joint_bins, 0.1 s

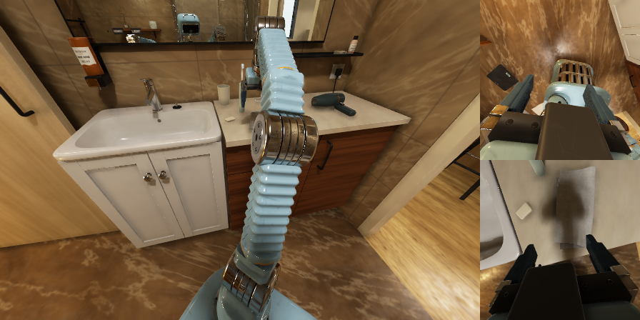R joints 93 -3 41 55 -9 90 -5, 287 -633 958, 24 -30 -92, -78 -63 0, 93. L joints -21 7 0 79 -19 101 19, 425 202 892, 0 0 -100, 0 -100 0, 94. Torso joints 255. Camera 17 -74 1170, 41 -66 -63, -85 -52 0

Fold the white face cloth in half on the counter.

125 131 134 127 117 131 135 225 128 128 128 128 128 128 128 255 128
